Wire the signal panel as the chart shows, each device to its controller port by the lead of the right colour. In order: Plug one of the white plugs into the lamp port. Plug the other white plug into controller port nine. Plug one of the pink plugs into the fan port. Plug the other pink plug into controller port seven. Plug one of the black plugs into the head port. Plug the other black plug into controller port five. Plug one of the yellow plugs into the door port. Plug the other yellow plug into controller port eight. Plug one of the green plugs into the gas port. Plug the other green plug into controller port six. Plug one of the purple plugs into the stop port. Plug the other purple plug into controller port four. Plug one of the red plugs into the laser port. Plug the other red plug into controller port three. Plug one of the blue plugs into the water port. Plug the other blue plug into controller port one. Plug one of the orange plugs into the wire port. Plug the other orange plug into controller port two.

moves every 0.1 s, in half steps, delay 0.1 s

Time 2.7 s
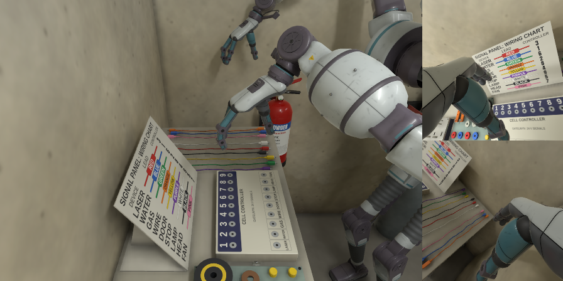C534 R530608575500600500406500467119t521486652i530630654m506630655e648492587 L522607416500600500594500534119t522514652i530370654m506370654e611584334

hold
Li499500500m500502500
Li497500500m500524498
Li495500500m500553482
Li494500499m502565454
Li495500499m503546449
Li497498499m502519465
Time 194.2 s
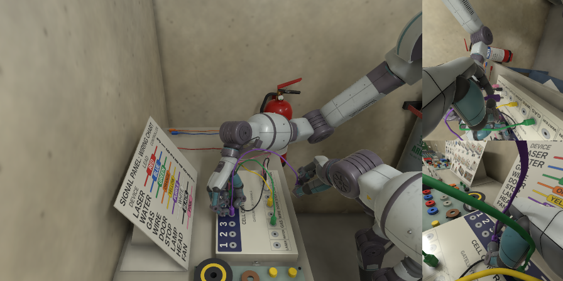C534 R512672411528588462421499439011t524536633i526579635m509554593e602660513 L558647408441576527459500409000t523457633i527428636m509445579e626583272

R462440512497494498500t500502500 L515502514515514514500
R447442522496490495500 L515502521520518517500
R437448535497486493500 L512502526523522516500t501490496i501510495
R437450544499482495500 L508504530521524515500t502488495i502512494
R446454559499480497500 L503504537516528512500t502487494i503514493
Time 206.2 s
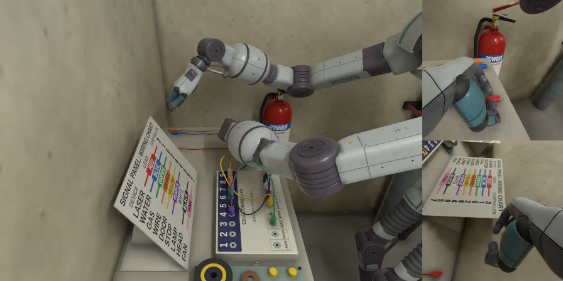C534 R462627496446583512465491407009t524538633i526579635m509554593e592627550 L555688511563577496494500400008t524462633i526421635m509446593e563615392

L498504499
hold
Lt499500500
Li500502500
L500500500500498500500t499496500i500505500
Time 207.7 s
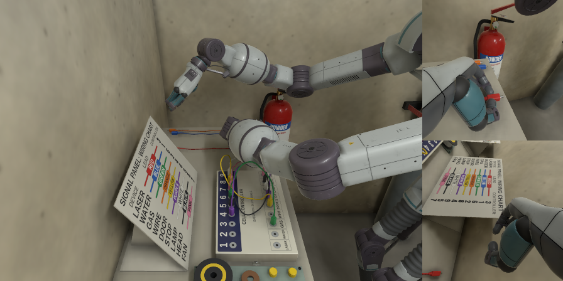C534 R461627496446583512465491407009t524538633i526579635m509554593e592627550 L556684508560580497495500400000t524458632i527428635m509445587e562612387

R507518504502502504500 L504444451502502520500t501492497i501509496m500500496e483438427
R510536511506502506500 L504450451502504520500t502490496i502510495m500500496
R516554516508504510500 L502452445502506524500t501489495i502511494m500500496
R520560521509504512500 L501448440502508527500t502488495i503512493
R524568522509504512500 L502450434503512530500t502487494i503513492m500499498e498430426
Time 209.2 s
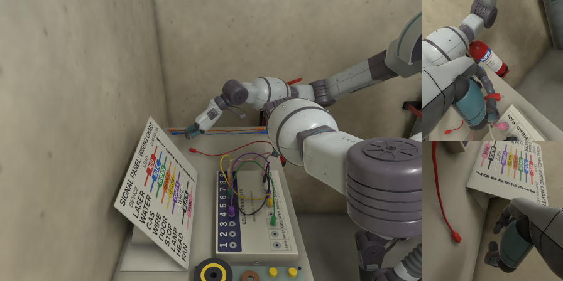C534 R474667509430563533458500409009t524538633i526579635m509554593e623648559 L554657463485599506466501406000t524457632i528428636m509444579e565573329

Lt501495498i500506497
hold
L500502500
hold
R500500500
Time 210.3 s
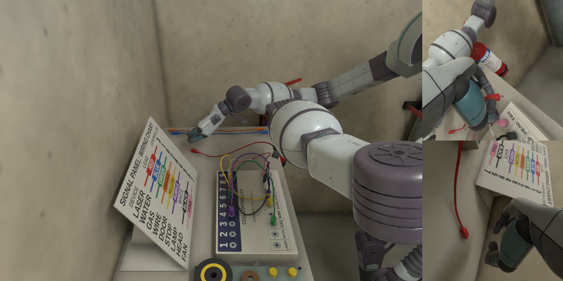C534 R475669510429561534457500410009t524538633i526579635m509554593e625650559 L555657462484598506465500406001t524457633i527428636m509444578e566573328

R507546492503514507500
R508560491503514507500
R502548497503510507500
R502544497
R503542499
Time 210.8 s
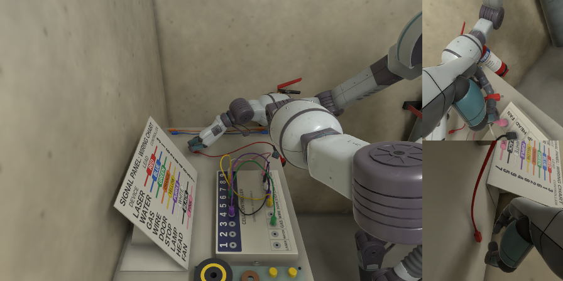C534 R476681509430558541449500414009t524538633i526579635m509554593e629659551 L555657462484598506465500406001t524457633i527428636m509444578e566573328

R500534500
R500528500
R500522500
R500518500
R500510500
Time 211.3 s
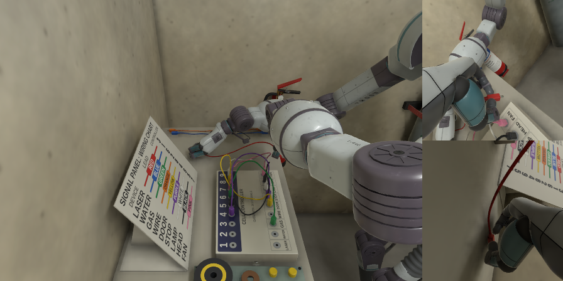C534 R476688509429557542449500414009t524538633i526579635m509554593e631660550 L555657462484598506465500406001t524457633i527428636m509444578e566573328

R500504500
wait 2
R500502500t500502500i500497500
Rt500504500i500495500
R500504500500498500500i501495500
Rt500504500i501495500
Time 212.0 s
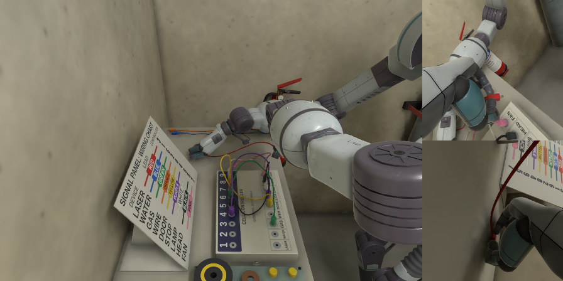C534 R476688509429557541449500414005t524540634i526576635m509554593e631660550 L555657462484598506465500406001t524457633i527428636m509444578e566573328

R502504501i501495500 L499500502
Rt500503500i501495500
Rt500500499i500498499
R501502503t501505496i501494496m500500497 Lt501494498i501507496m500500501
R503482502499500497500t502511494i502489493m500499496 Lt501493498i501508496
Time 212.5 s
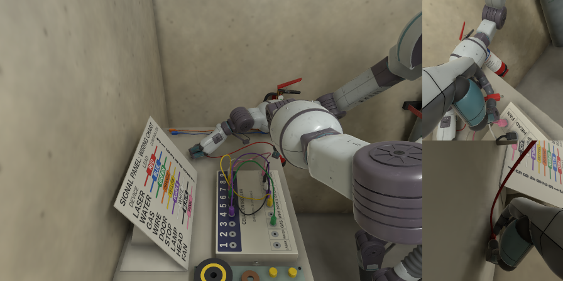C534 R476688509429557541450500413001t524542633i527573635m509554592e631660550 L555657462484599506465500406001t524457633i527428635m509444578e566573328

R507456497497500493500t502516492i503484491m500500496 Lt501493497
R509430493494500487500t502514493i503486493m500500496e478476517
R511426490489500479500t502516492i503485491m500500496 L502498497502500501500
R507432488485498475500t503514493i503486492m500500496 L510494480502500504500
R505442487484498469500t503516492i503485491m500500496 L517488464503500507500
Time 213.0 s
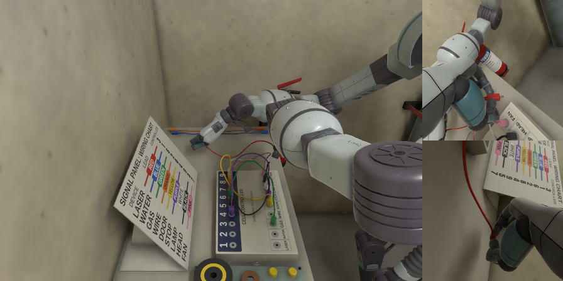C534 R479674507437569536450500413000t524543632i527572635m509554585e625654555 L555657461483598507465500406001t524457633i527428636m509444579e567573326

R505450484481498465500m500500496 L521484454502500508500e528480449
R506454483481498465500m500500496 L522482452504500509500e531480449
R505458480479498464500m500501497 L520482451504500509500t501492497i502509495e536484444
R507466476480498463500 L521486450502500508500t501493497e537492443
R510464468479500464500 L516484446502500508500e540490440
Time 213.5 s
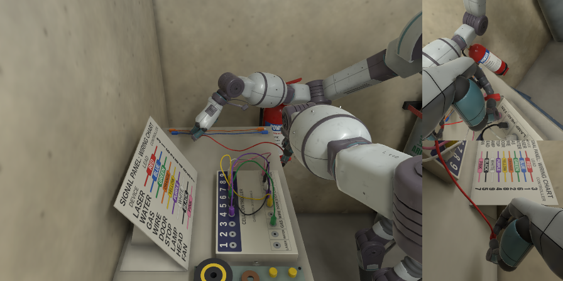C534 R481664502457587524452500412000t524543633i527572635m509555580e615646555 L560653450475596509465500406001t524457633i527428635m509444579e573570315

R515466460481504465500 L515486444504500509500e545494441
R518466450481508465500 L512488444504500509500e547496444
R519466441481510465500 L509492447502500508500e546496446
R520472435480512467500 L504496446503500507500e548498452
R522478429481514470500t503514493i503486492m500501499 L500500446503502507500
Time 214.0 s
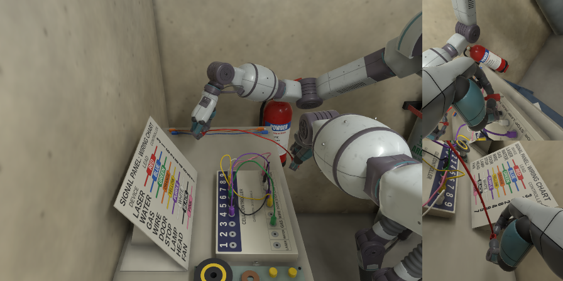C534 R487655488489599507446500416000t524543633i527572635m509555580e601641546 L562649435467594513466500406001t524457632i527428635m509444579e587568297

R520478423480516472500t503513494i503488493 L498498445504502509500
R520480416480518472500t502508496i501491495m500501498 L499498443504504509500
R518484408479518473500t501506498i500494497 L501498440502504508500
R514488403479518473500 L501498436504506509500
R508496397479516476500t502508496i502492496m500500501 L500498434504506509500
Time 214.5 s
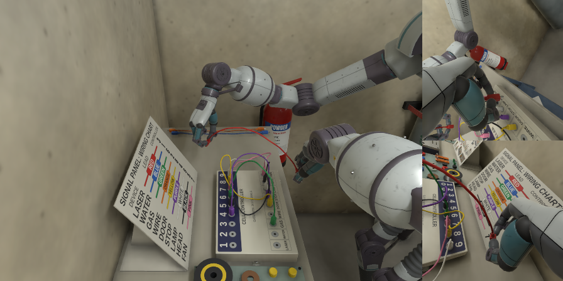C534 R493651467511599491435500424001t524543633i527572635m509556577e595642537 L562649422461590516463500407001t524457633i527428635m509444579e600569287

R503500394482514480500t501506497i501494497 L499500436504508509500e568502457
R499502392485514486500 L497500442502508508500e560496462
R498502394486514489500 L497500447502508508500
R501504393487512490500t502508497i502492496 L499500448503508507500
R501502393487512490500t502510496i502490495 L497498447505510508500
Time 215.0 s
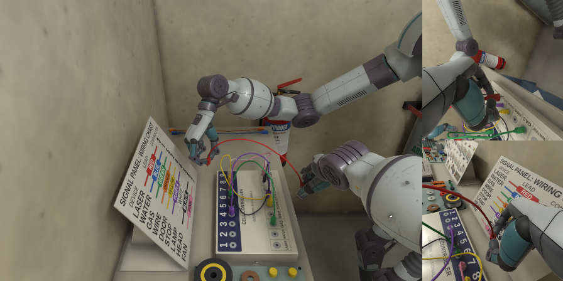C534 R494651436525593473425501434001t524543632i527572635m509556578e590647516 L561648405454586523455500411001t524457632i527428635m509444579e620571274

R502500392487512490500t502506498i501494497e486500457 L496498444505512508500
R504502393487512490500t502507497i501493496e483488478 L494500440504512509500
R508508397485512491500t502509496i502491495e488490488 L495502434504514509500
R519518406480512490500t502511495i502490494e499500497 L493502430504516509500
R542540430482510491500t502513494i502488493e526528506 L492500435505514508500t501492497
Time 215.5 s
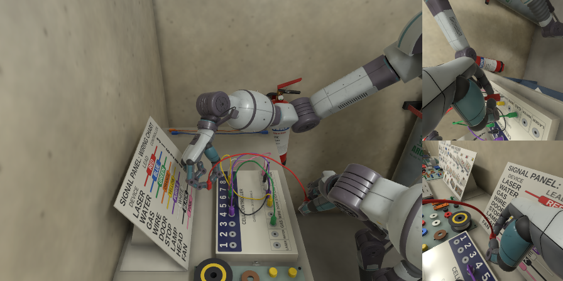C534 R495651411529587461419501441001t525543633i528572635m509556579e587645509 L560648391451581532446500416001t524457632i527428635m509444579e633572268

R563562454486508496500t502514493i502487492 L491500441505514508500t502490496i502511494
R573578476489504498500t503516492i503485491 L491500441503514507500t502488495i502513493
R570576493 L492500444503514507500t502486494i502514492
R543548502t502514493i501486492 L494500464502510504500t502485493i503516491
R517522503t500512495i498488494m500500499 L497502486t503483492i504517490
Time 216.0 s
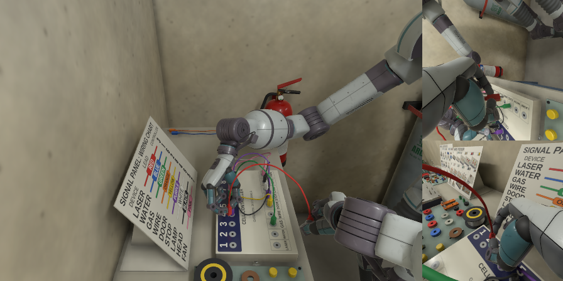C534 R511667402530582452417498445000t525544632i531572635m509556579e598657511 L558647376450576541436500423001t524457633i527428636m509444579e645573265

R499502502t501508497i499491496 Li504517489
Rt502508497i502491496 Lt502486494i503514492m500500499
Lt502491496i502511494m500500498
Rm500500501 Lt502493497i502508495m500500499
hold
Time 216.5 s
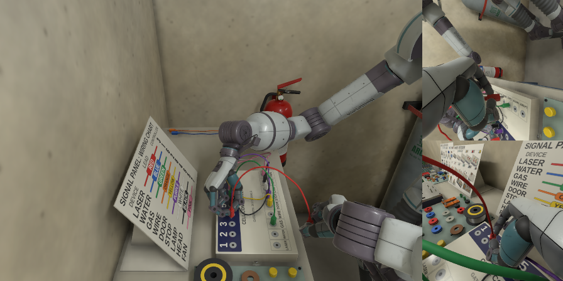C534 R512668402530582452417498445001t524543633i527572635m509556578e601659512 L558648375451576542435500424001t524457633i527428636m509444577e645573265

Lt501493497
R500502500
R500508500
R501514498501500498500
R502518497
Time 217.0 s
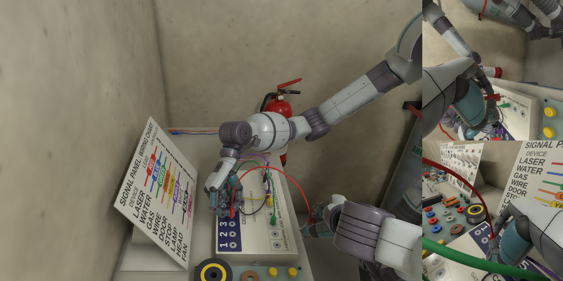C534 R512669402530582452417498445001t524543633i527572635m509556579e601659512 L558648375451576542435500424001t524457633i528428635m509444578e646573265

R502516497
R501516498
R500514500
R499512502
R499512502
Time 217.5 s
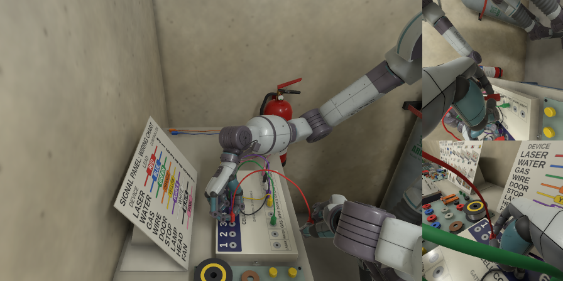C534 R512674401531582452417499445001t524543633i527572635m509556579e602660512 L558648375451576542435500424001t524457633i528428635m509444578e645573265

R500510500
R501510498
R500508500t501510496i501491495
R500508500t502511495i502489494
Rt502513494i502487493
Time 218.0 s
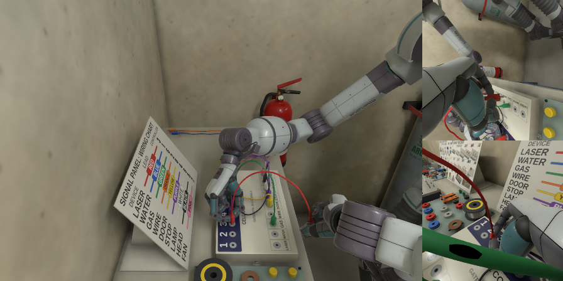C534 R512675402531582452417499445001t524543633i527572635m509556579e602660512 L558648375451576542435500424001t524457633i528428635m509444578e646573265

R501508498t502515493i503485492
Rt502517492i503484491
R500510500t503519491i504482490
R500512500
R501514498
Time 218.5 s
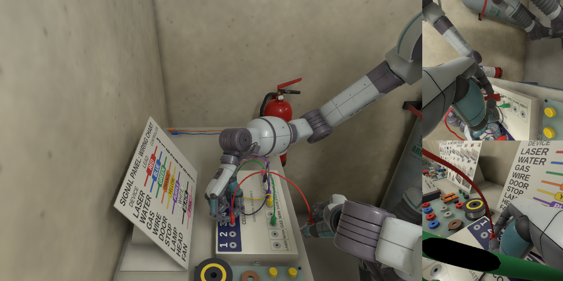C534 R512675402531582452417499445001t524543633i527572635m509556579e603660512 L558648375451576542435500424001t524457633i528428635m509444578e645573265

R501516498
R501518498
R501520498
R501522498
R502522497
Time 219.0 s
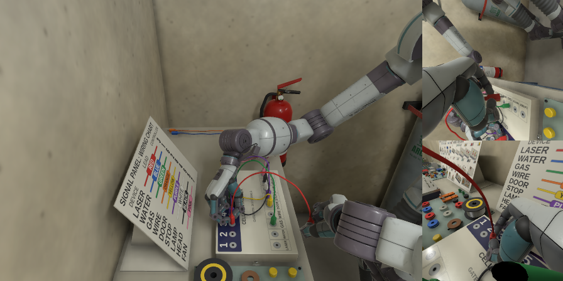C534 R512676402530582452417499445001t524543633i527572635m509556579e603661511 L558648375451577542435500424001t524457633i528428635m509444578e645573265

R502520497
R501514498
hold
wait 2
R501504498
R500502500t502514493i503487492m500499503
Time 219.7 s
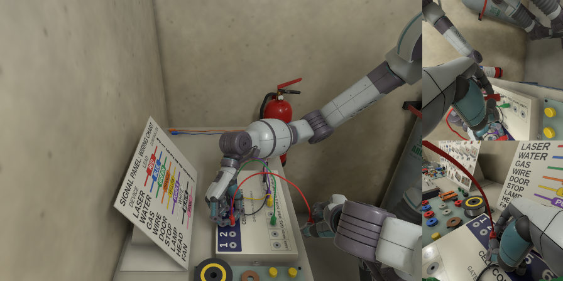C534 R512678402531582452417499445001t524543633i527572635m509556579e603661511 L558648375451576542435500424001t524457633i528428635m509444578e646573265

R500500500t501504497i501497497m500498509
R500498500t500496500i499505499m500500509
Rt500495500i499507500m500500508
Rt500494501i499507501m500500507
R500498500i499503501
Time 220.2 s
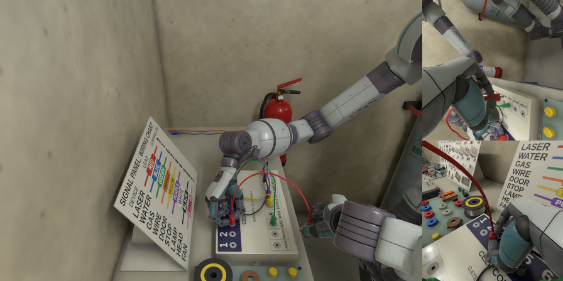C534 R512678402531582452417499445008t524538633i526578635m509555591e603661511 L558647375451576542435500424001t524457633i528428635m509444578e646573265

R501494498t500499500
R500472500t500501500i500499500
R497448501 L500502500502500501500
R481430508502498501500 L498504503509502505500
R467426515503496502500 L494508506517504510500
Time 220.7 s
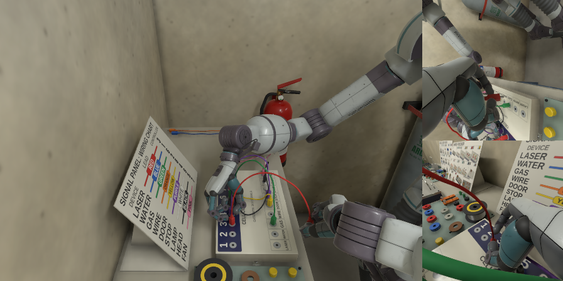C534 R511669402531583453417499444009t524538633i526579635m509555593e600658512 L558648376450575544435501424001t524457633i528428635m509444578e646573265

R446430528505490503500 L489512507522504513500
R433436537508484502500 L484520511527506514500
R431438538510476503500 L475530515527506514500m500500501
R440440527509470505500 L464542518524504514500t501492497i501509495
R456448515506464506500 L459546518515502509500t501493497
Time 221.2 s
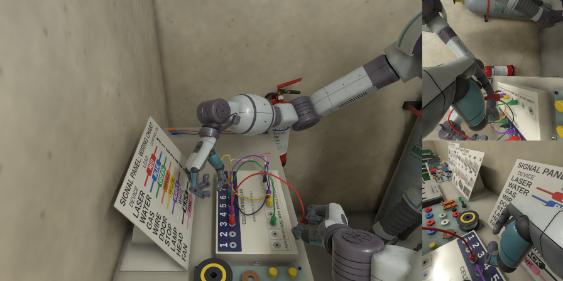C534 R497653410534586462425500434008t524538633i526579635m509555593e587645511 L553652379445559559431508428001t524457633i528428635m509444578e644576265

R471460506504460505500 L459548518507500504500
R483472501504460505500 L457548517t502491497i502510495e458544519
R489480498503464502500 L460550513t502489496i502512494e465552519
R496488500502476501500 L474534508t502487494i503513492e481538512
Lt502488495i503513493
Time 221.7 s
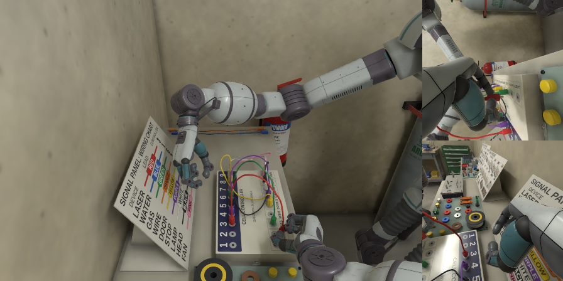C534 R491645412541588477451500413008t524538633i526579635m509555593e573628503 L543664383444554563430510429001t524457633i527428636m509444578e633587270

Lt502487494i503513492
R502498501 Lt502491496i501510494m500500499
Lt501493497i500508495
hold
R497504498 L498502499m500500501
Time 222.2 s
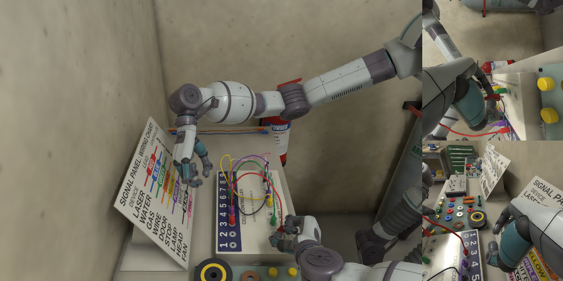C534 R491645412541588478453500412008t524538633i526579635m509555593e572627502 L542664384444554562431510429001t524457633i527428635m509444578e633589270

L498502499
R500502500 L500502500
hold
hold
hold
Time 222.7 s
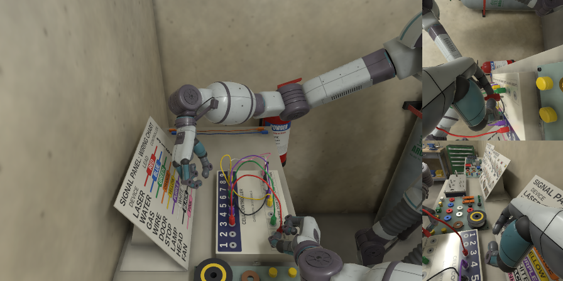C534 R491645412541588478453500412008t524538633i526579635m509555593e572627502 L542665383444554562431510429001t524457633i527428635m509444579e632589270

hold
L498510499501500498500
L498518499502502497500
L498522499502502497500e493520508
L497522501502502497500e499522506
L500520500e500520504
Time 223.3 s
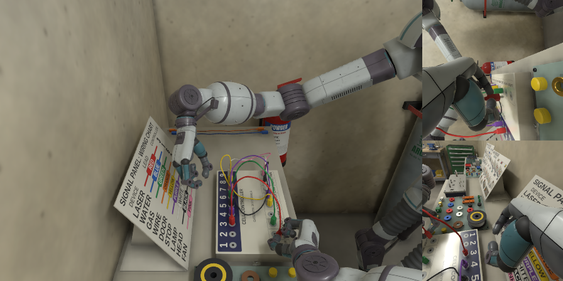C534 R491645412541588478453500412008t524538633i526579635m509555593e572627502 L542668383445555563430512429001t524457633i527428635m509444579e631592271

L500516500e501516503
L500512500e503514502
L499506502e503512502
L500510500e503512502
L500512500e503514502
